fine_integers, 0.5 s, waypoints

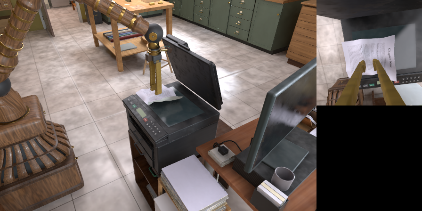R 820 -514 911, 0 0 -100, 1 -100 0, 31. Camera 311 -1480 1585, 38 71 -59, 87 -49 -3
82048,-51420,91122,31390,142,-11,3124

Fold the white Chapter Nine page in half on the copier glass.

81581,-51728,88869,31409,135,-1,0
